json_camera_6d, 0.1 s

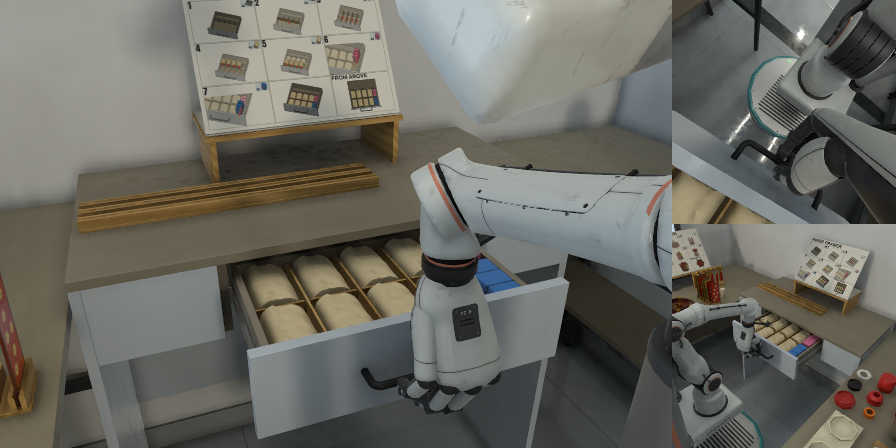R 143 205 795, -18 50 85, 29 85 -44, 0, tips 22 56 176, 31 76 178, 6 77 177, -17 80 173, -39 76 155. Base. Camera 583, -1 -90 -44
{"arm": {"position": [0.143, 0.205, 0.795], "rotation": [0.941, -0.166, 0.294, 0.287, 0.851, -0.439], "gripper": 0.000, "thumb": [0.022, 0.056, 0.176], "index": [0.031, 0.076, 0.178], "middle": [0.006, 0.077, 0.177], "ring": [-0.017, 0.080, 0.173], "little": [-0.039, 0.076, 0.155]}, "base": [0.000, 0.000, 0.000]}

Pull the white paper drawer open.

{"arm": {"position": [0.144, 0.204, 0.792], "rotation": [0.943, -0.161, 0.291, 0.282, 0.851, -0.442], "gripper": 0.000, "thumb": [0.025, 0.088, 0.161], "index": [0.029, 0.058, 0.170], "middle": [0.007, 0.069, 0.173], "ring": [-0.017, 0.074, 0.171], "little": [-0.039, 0.076, 0.155]}, "base": [-0.005, 0.000, 0.000]}
